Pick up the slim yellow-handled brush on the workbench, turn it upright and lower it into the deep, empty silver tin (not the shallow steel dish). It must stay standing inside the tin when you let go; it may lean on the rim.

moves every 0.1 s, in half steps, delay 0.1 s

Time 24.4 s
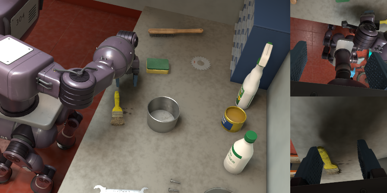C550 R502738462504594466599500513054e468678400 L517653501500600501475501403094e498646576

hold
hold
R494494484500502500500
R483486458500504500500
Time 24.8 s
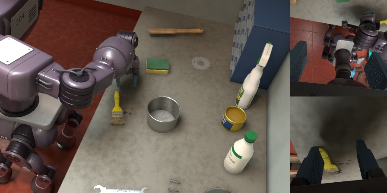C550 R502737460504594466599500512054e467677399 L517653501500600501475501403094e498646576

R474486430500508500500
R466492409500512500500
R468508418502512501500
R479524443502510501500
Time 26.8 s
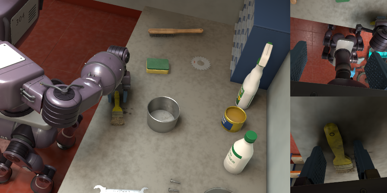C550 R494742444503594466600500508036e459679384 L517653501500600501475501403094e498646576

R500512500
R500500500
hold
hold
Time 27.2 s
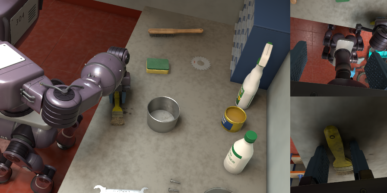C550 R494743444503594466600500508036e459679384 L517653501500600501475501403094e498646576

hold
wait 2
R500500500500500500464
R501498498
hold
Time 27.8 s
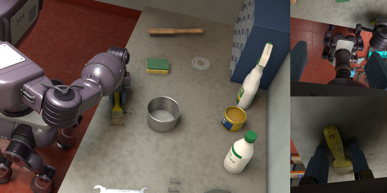C550 R494743444503594466600500508036e459679384 L517653501500600501475501403094e498646576

hold
hold
hold
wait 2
R500480500
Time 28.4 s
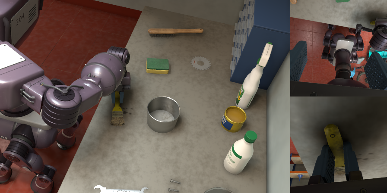C550 R494743444503594466600500508018e459679384 L517653501500600501475501403094e498646576

R502456501502500501500
R505432504514504502500
R507422505527508503500
R514420504534510502500
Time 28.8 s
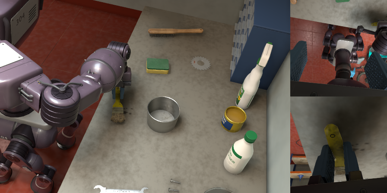C550 R495732445502596473600500506018e457673380 L517653501500600501475501403094e498646576

R518424499537510501500
R523430497539510502500
R524434495538512499500
R528442495538512499500
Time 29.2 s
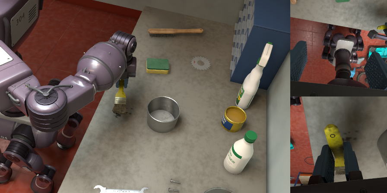C550 R499716444500600500600500499018e451670372 L517653501500600501475501403094e498646576

R533446495538510499500
R536450492538510499500
R539452486537510496500
R541456485537512494500
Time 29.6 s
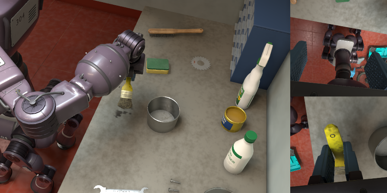C550 R506705443502596528600500491018e446671368 L517653501500600501475501403094e498646576

R545460487537512494500
R549464487535510494500
R550470485535510494500
R548476484536512492500
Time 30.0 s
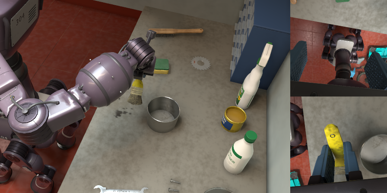C550 R516696440509585552599500483018e444675366 L517653501500600501475501403094e498646576

R548480484536512492500
R548484484537510490500
R551488483537510490500
R552494481537512490500
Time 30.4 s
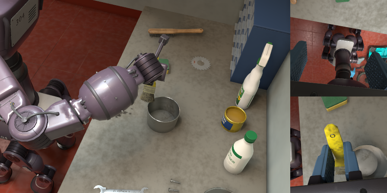C550 R526693437519567572597499475018e443683366 L517653501500600501475501403094e498646576

R550496480535512489500
R545504482528508490500
R538506484521506492500
R523504493512504497500
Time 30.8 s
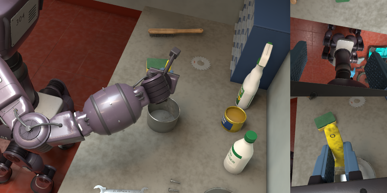C550 R537693433528547584595500468018e444692370 L517653501500600501475501403094e498646576

R507502499
hold
R498500499
R500506500
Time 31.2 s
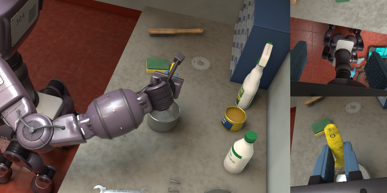C550 R539693432530543585594500467018e445692370 L517653501500600501475501403094e498646576

R507528505498500499500
R510554511
R508582517
R505594519497500501500
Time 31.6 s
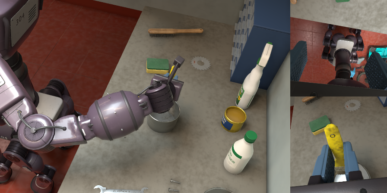C550 R540701434530544585594499467018e445697372 L517653501500600501475501403094e498646576

R504578517
R503550512
R501528507
R502518505
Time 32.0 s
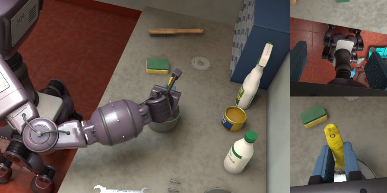C550 R541716437530545584594499467018e445703375 L517653501500600501475501403094e498646576

hold
hold
hold
R500504500500500500514
R500504500500500500512
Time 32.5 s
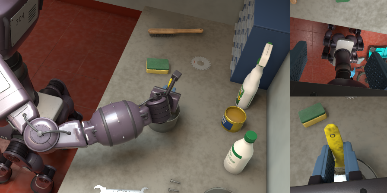C550 R541717437530545584594499467018e445704376 L517653501500600501475501403094e498646576

hold
hold
R499494497500500500521
R493480482
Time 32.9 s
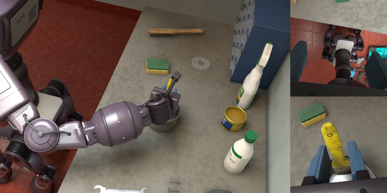C550 R541718437530545584594499467030e445704376 L517653501500600501475501403094e498646576

R488466462
R483450449
R478438445
R476430444
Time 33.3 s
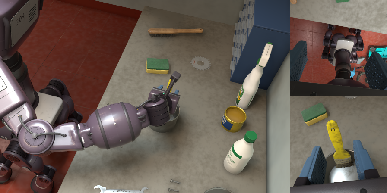C550 R539711430530545584594499467053e442701371 L517653501500600501475501403094e498646576

R478434445
R481440453
R487450464
R494470480
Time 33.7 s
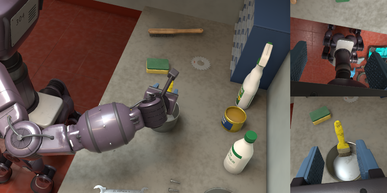C550 R534697419530545584594499467054e438694364 L517653501500600501475501403094e498646576

hold
hold
hold
R500500500
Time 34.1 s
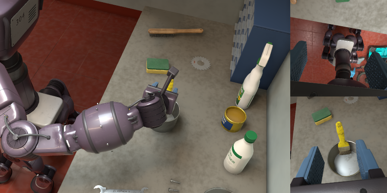C550 R533693416530545584594500467054e437692363 L517653501500600501475501403094e498646576

hold
hold
hold
hold
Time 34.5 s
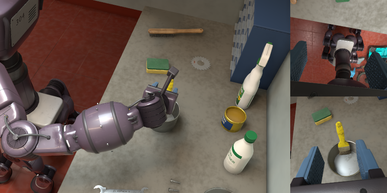C550 R533693416530545584594499467054e437692363 L517653501500600501475501403094e498646576

hold
hold
hold
hold
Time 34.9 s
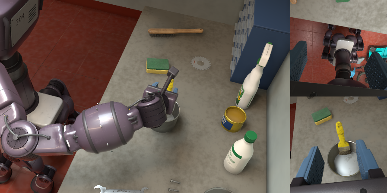C550 R533693416530545584594499467054e437692363 L517653501500600501475501403094e498646576

hold
hold
hold
hold
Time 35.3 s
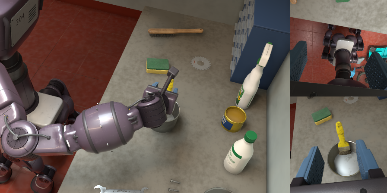C550 R533693416530545584594499467054e437692363 L517653501500600501475501403094e498646576

done
